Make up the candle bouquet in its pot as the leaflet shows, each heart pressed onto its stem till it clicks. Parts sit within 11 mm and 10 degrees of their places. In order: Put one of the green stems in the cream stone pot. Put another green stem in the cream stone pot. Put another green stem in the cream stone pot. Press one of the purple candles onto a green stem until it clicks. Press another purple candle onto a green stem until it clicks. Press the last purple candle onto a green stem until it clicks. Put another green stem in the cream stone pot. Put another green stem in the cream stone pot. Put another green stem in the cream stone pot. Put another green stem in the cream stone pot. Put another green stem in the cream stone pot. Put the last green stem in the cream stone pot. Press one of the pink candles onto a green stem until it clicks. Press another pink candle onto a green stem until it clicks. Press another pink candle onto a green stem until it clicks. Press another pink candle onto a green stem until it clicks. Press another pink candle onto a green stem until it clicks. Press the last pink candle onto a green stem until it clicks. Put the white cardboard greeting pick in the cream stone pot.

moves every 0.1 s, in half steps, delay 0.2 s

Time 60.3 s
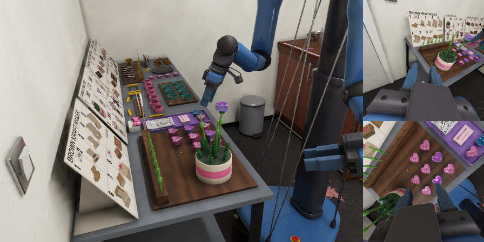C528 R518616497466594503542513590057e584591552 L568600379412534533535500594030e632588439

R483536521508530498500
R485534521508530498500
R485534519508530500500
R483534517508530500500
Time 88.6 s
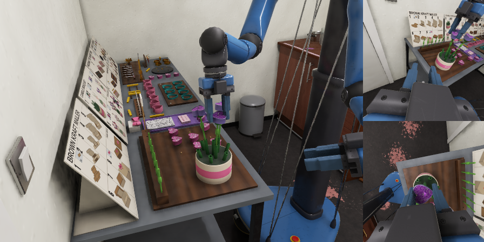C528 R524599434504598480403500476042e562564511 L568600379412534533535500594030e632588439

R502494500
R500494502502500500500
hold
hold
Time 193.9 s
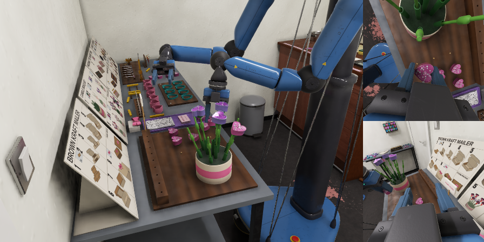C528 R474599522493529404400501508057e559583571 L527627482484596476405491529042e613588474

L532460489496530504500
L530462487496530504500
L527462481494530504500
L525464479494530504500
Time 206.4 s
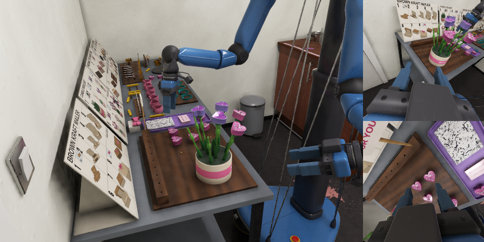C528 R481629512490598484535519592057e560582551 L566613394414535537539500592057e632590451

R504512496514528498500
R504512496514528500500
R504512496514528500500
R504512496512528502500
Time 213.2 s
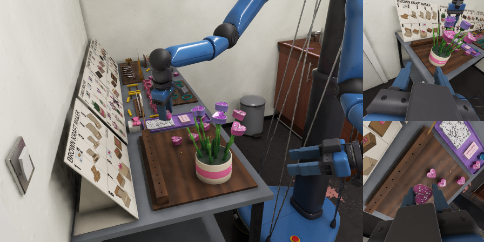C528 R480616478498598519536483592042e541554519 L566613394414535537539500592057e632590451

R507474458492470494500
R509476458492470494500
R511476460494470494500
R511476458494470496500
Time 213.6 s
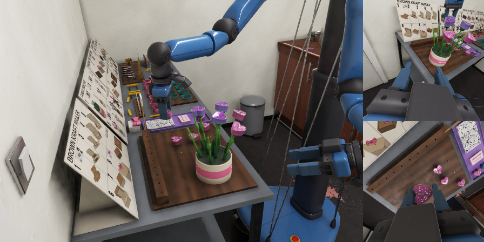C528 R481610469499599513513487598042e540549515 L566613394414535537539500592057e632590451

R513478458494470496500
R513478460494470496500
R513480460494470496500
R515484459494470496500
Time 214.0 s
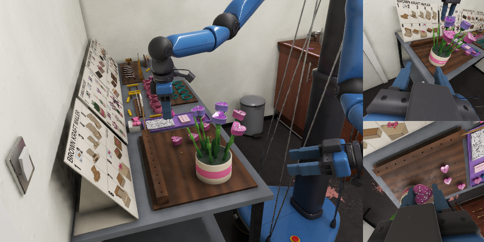C528 R483605459500600509489491599042e540544511 L566613394414535537539500592057e632590451

R517486459492470498500
R519486459492470498500
R519486461494470498500
R521486463494470500500
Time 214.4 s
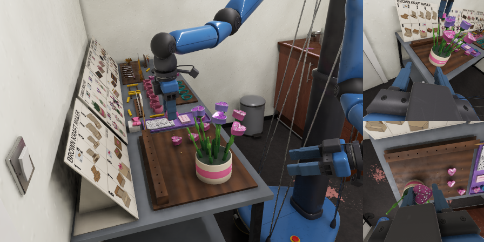C528 R487602450500600503466497594042e541540507 L566613394414535537539500592057e632590451

R523490463494470500500
R525492463496470500500
R525490463494468500500
R527492463494468500500
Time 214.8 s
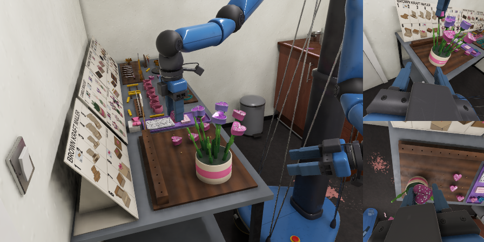C528 R492600442500600500445500584042e543536503 L566613394414535537539500592057e632590451

R527494465496470502500
R529494465494470502500
R533498467494470502500
R533500469496470502500
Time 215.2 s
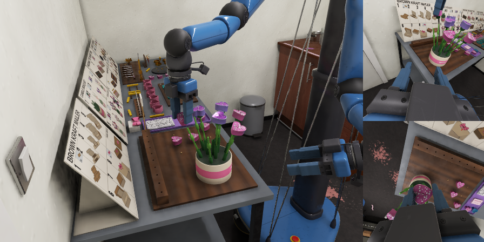C528 R498598433500600495427503568042e546535500 L566613394414535537539500592057e632590451

R535500469496470502500
R535500469496470502500
R537502471496470504500
R535502473496472504500
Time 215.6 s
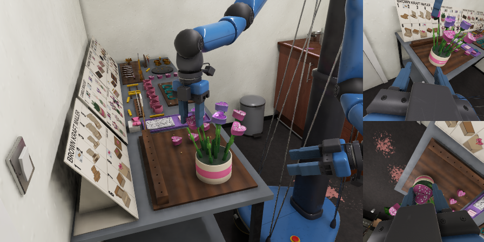C528 R505599426499600492413503549042e550536497 L566613394414535537539500592057e632590451

R535506477496474504500
R527508485498480502500
R520512491498486502500
R510514498498492500500
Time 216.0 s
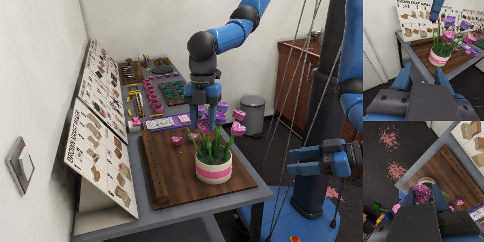C528 R513600421498599490405501531042e554538496 L566613394414535537539500592057e632590451

R504514504
hold
hold
hold
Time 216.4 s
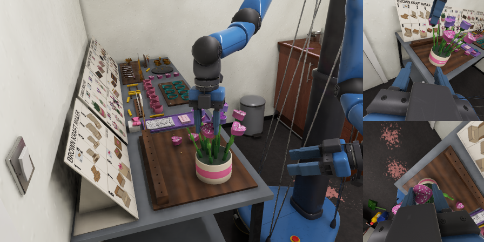C528 R514603421499599489404502527042e555540497 L566613394414535537539500592057e632590451

R500504502
R500508504
R500510504
R498508504
R500508504
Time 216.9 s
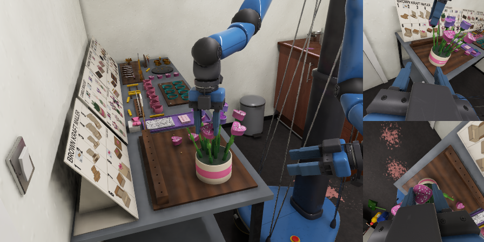C528 R514604421498599489404502528042e555541497 L566613394414535537539500592057e632590451

R500508502
R502506502
R502506502
R502508504
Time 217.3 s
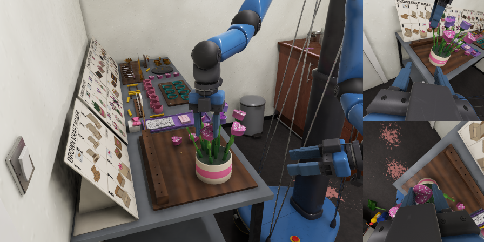C528 R514606422499599489404502528042e556542497 L566613394414535537539500592057e632590451

R500506504
R500506504
R502508506
R504510506
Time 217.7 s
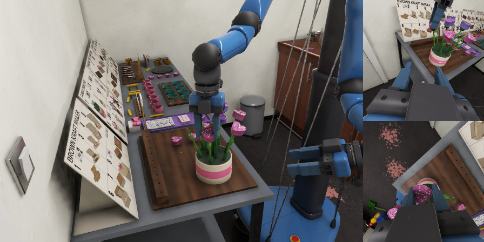C528 R514607422498599489404502528042e556543498 L566613394414535537539500592057e632590451

R504512506
hold
R502514504
L498500498
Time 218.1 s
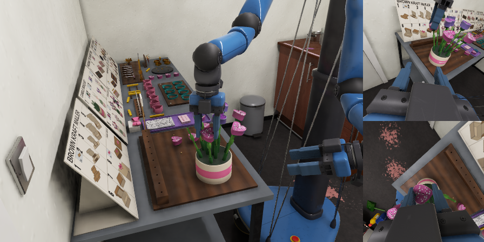C528 R514607423498599488404501527042e556544498 L566613394414535537539500592057e632590451

hold
hold
R502510504
R502508504
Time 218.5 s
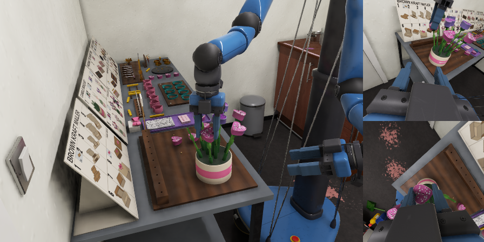C528 R514607423498599489404501528042e556544498 L566613394414535537539500592057e632590451

R502504502
R502500502
R502498500
R502494498
hold
R502496500500500500500
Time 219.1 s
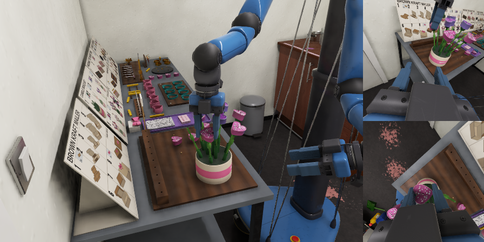C528 R514607423498599489404501528042e556543498 L566613394414535537539500592057e632590451

hold
hold
R500502502
R500504502
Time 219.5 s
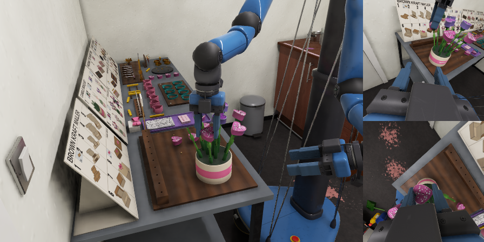C528 R514606422498599489404501527042e556543498 L566613394414535537539500592057e632590451

R502504502
R502504502
hold
hold
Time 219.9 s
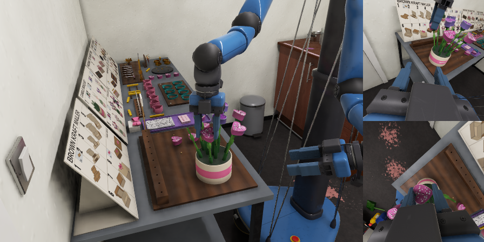C528 R514607422498599489404501527042e556544498 L566613394414535537539500592057e632590451

R502502502500500500515
hold
hold
hold
hold
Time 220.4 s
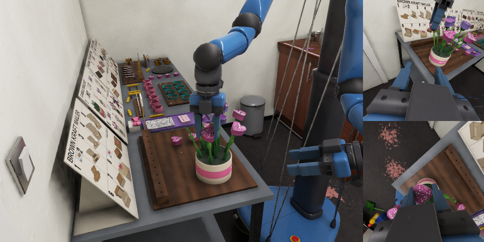C528 R514607423497599489404500527042e556544498 L566613394414535537539500592057e632590451

hold
hold
hold
R500496500
R500492502
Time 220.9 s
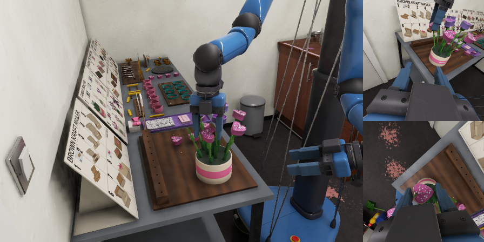C528 R514608423498599489404501527057e556544498 L566613394414535537539500592057e632590451

R500484502
R500478504
R500472504
R502472504
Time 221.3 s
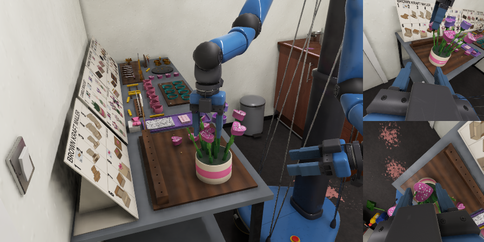C528 R514605423498599489404501527057e556545499 L566613394414535537539500592057e632590451

R502476504
R502482502
R500490502
R500496500
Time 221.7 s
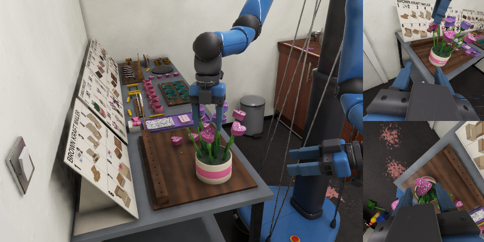C528 R515599424498599489404501527057e557546499 L566613394414535537539500592057e632590451

hold
hold
R498498502500504498500 L500498502498500500516
R492496504502508498500
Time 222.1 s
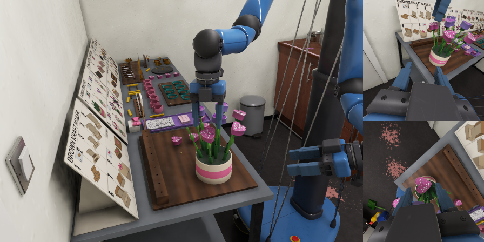C528 R515599424498599489404501527057e557546499 L566613394414535537539500592057e632590451

R486492508502512498500 L500500500
R482490509502516498500
R476488511502522498500
R473486515502528496500
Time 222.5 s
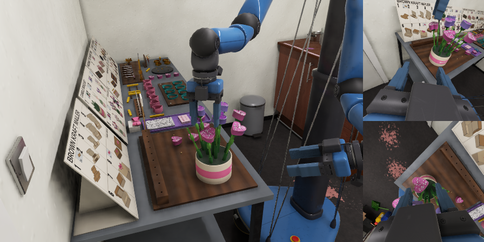C528 R512597425499600490407502536057e555544499 L566613394414536537539501592073e632590451

R471488521504530496500
R469490523504530496500
R471494523504530496500
R471496525502530496500
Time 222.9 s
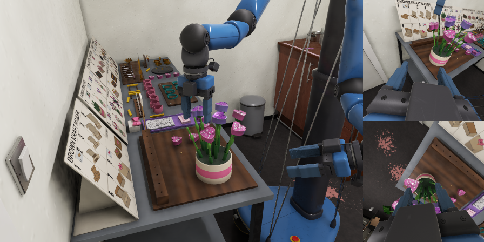C528 R505595429500600493417504556057e551540499 L566613394414536537539501592073e632590451

R473496527502532496500
R475498527504532496500
R475500527504530496500
R477504529504530496500
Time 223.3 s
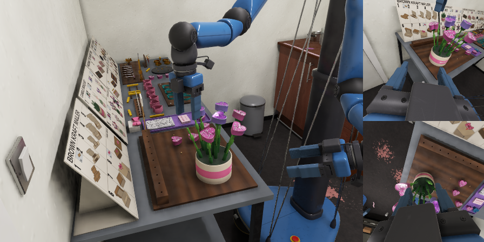C528 R499594435502600495433505574057e547539502 L566613394414536537539501592073e632590451

R477506531504532498500
R477508531504532498500
R479508533504530498500
R481508531504530498500
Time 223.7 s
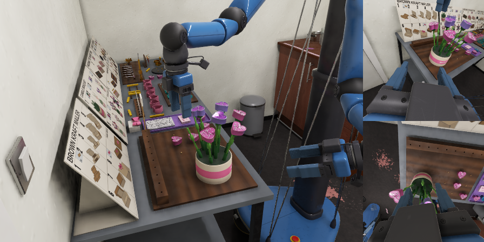C528 R494596442503600497454504588057e544540504 L566613394414536537539501592073e632590451

R481510531504530498500
R483514533504530496500
R485516533504532498500
R485516535504532498500
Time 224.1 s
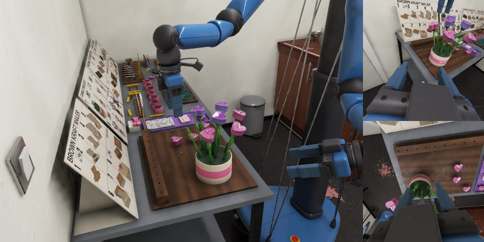C528 R490598449505600499475502597057e541541508 L566613394414536537539501592073e632590451

R485518535504530498500
R487520534506530500500
R487520534506530500500
R489518532504532500500
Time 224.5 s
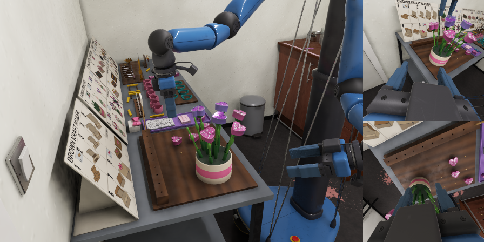C528 R486602457506600502500498600057e540545511 L566613394414536537539501592073e632590451

R489520532506532500500
R491524534506530502500
R491524534506530502500
R493526534506530502500
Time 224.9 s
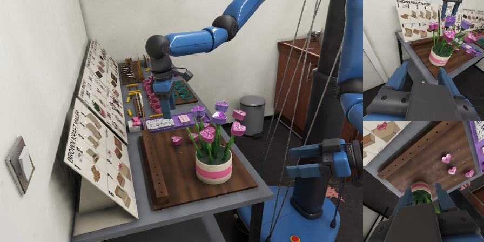C528 R484607464507600504524494597057e539548515 L566613394414536537539501592073e632590451

R495526532506530504500
R497528530506530504500
R497528530506530504500
R497528530508530504500
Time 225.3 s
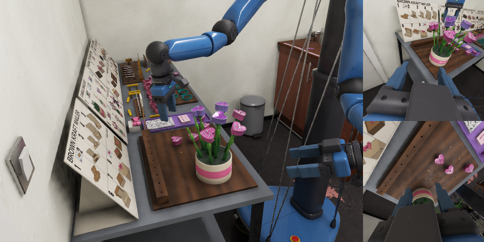C528 R483613471506600507546491588057e540553519 L566613394414536537539501592073e632590451

R501530532508530506500
R501530530508530506500
R501530530506530506500
R503530528506530508500
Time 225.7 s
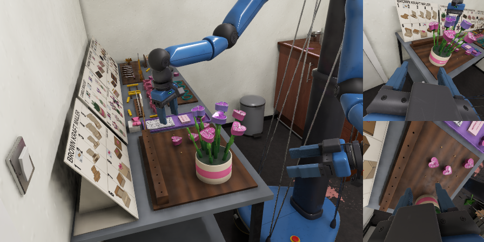C528 R483620478505599512566488574057e541556521 L566613394414536537539501592073e632590451

R505532528508528510500
R507532526508528510500
R511534524508528510500
R511534522508528512500
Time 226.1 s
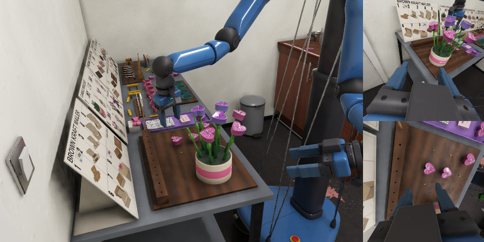C528 R484627484502599517581489557057e544561524 L566613394414536537539501592073e632590451

R511534520508528514500
R511532520508528514500
R513534520506526514500
R513534516506524512500
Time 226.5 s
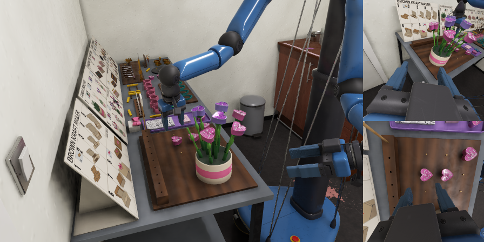C528 R486635489497597524593494537057e548565526 L566613394414536537539501592073e632590451

R511538516506516510500
R504538514504508506500
R500532510500504502500
R498520506
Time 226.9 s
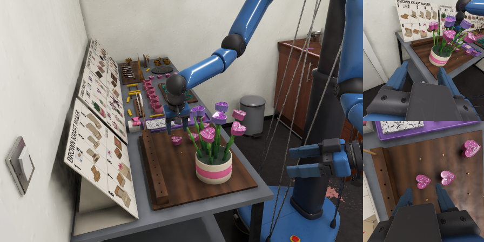C528 R489643492493596529597500525057e550567526 L566613394414536537539501592073e632590451

hold
hold
hold
hold
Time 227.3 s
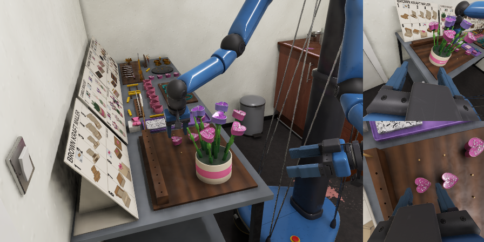C528 R488646493493596528597500524057e550567527 L566613394414536537539501592073e632590451

R500506502
R498514504
R496522506
R496528508
R498530510
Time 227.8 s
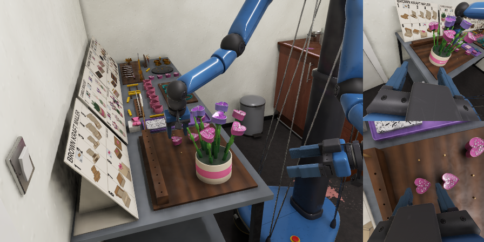C528 R488648493493596528597500524057e548566526 L566613394414536537539501592073e632590451

R498528508
R498522506
R498514504
R498506502
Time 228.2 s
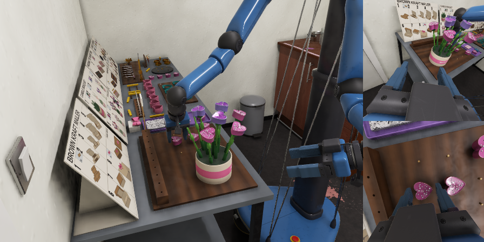C528 R488655495493596528597500524057e546563525 L566613394414536537539501592073e632590451

hold
hold
R500500500500500500460
R502500500500500500460
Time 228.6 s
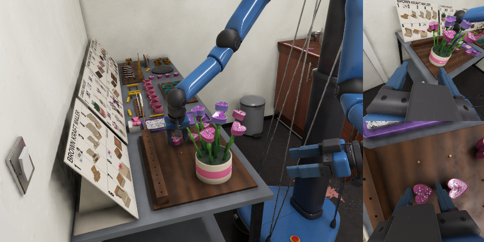C528 R487656496493596528597500524057e545562524 L566613394414536537539501592073e632590451

R500498500500500500460
hold
R500500500500500500460
R500500500500500500460
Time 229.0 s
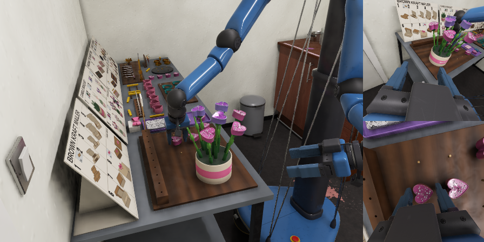C528 R487656496493596528597500524047e545561524 L566613394414536537539501592073e632590451

R500500500500500500490
R500500500500500500490
R500500500500500500490
hold
hold
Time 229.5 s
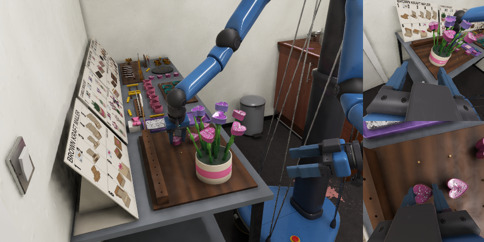C528 R487656496493596528597500524042e544561524 L566613394414536537539501592073e632590451

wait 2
R500492500
R500482500
R500468500
R498458496500498500500
R494452490498488494500
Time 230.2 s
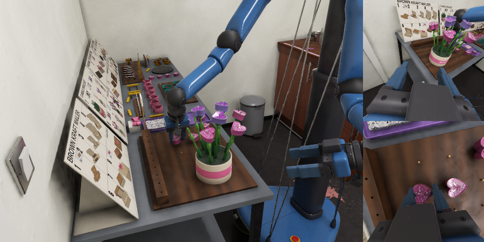C528 R487653495493596528597500524042e547565526 L566613394414536537539501592073e632590451

R489448480496480488500
R485452475494476486500
R483454471494474486500 L500500500
R485454471494472488500
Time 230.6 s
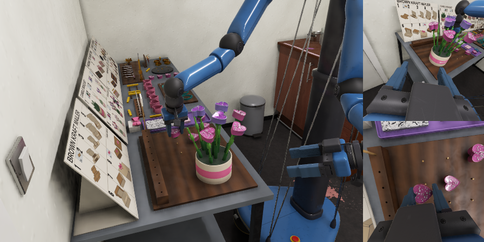C528 R485642492495597525594496535042e547565526 L566613394414536537539501592073e632590451

R489456470494472488500
R491456470494472488500
R491454470492470490500
R493454470492470490500
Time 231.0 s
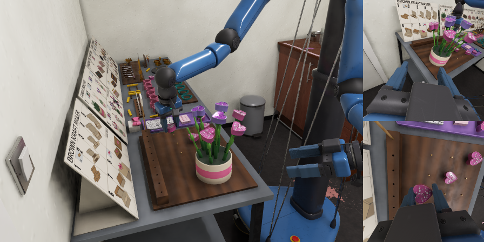C528 R482633486500598520583489554042e542559523 L566613394414536537539501592073e632590451

R495456470494472492500
R497458468494470492500
R501460466494470492500
R503460464494470494500
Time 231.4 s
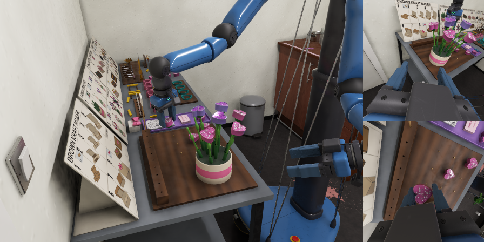C528 R481623479503599514568488572042e540554520 L566613394414536537539501592073e632590451

R505460466494470496500
R505462464494470496500
R509464464494470496500
R511466462494470496500
